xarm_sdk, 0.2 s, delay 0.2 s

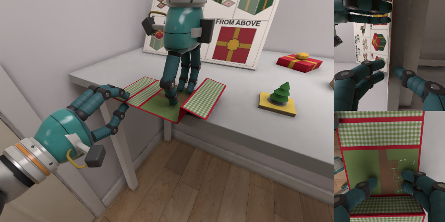R 450 20 17, 0 0 -100, 93 -38 0, 40, tips 0 -29 145, 12 28 147, -12 28 146. L 419 143 0, 92 -38 0, 0 0 -100, 15, tips 0 17 145, 12 -16 146, -12 -16 147. Base. Head 8 38. Camera 187 12 169, 78 11 -61, 14 -99 0
right.set_servo_cartesian([449.7, 20.2, 17.3, 179.9, -0.1, 68.0])
right.set_gripper_position(268)
right.move_thumb(0.0, -29.1, 145.5)
right.move_index(11.5, 27.7, 146.5)
right.move_middle(-11.5, 27.9, 146.5)
left.set_servo_cartesian([418.9, 143.4, 0.2, -90.1, 0.1, -112.3])
left.set_gripper_position(102)
left.move_thumb(0.0, 16.6, 145.2)
left.move_index(11.5, -15.7, 146.3)
left.move_middle(-11.5, -15.7, 147.1)
base.move(0.0, 0.0, 0.0)
head.move(7.9, 38.0)

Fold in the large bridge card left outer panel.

right.set_servo_cartesian([449.9, 20.0, 12.3, 180.1, 0.0, 68.0])
right.set_gripper_position(273)
right.move_thumb(0.0, -28.5, 145.6)
right.move_index(11.5, 29.7, 147.4)
right.move_middle(-11.5, 29.0, 147.3)
left.set_servo_cartesian([425.2, 157.1, -0.3, -90.1, 0.1, -112.3])
left.set_gripper_position(106)
left.move_thumb(0.0, 16.7, 145.2)
left.move_index(11.5, -16.0, 146.3)
left.move_middle(-11.5, -15.9, 147.1)
base.move(-0.1, -0.2, 0.0)
head.move(7.8, 37.9)
